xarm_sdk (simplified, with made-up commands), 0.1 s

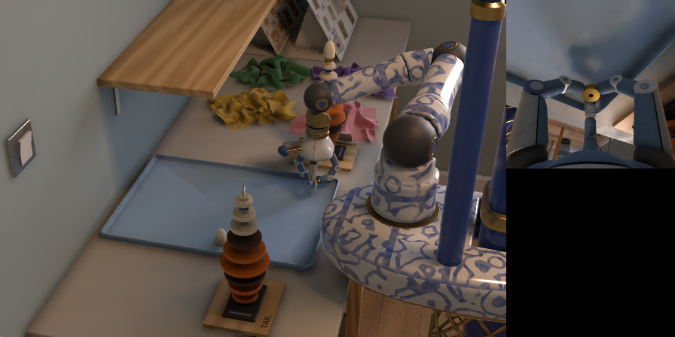R 314 -221 23, 0 0 -100, 9 -100 0, 20, tips 0 -18 131, 16 9 132, -15 8 131. Base. Camera -99 1492 1184, 27 -80 -54, -95 -32 -1
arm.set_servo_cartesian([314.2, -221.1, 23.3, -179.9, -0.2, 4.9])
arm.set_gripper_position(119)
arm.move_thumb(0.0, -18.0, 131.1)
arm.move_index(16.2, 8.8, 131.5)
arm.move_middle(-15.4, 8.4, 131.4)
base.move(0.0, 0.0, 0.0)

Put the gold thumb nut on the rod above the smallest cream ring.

arm.set_servo_cartesian([315.6, -220.7, 34.1, -179.9, -0.2, 4.9])
arm.set_gripper_position(31)
arm.move_thumb(0.0, -14.7, 129.3)
arm.move_index(9.3, 5.1, 127.5)
arm.move_middle(-9.0, 4.9, 127.4)
base.move(0.2, 0.0, 0.0)
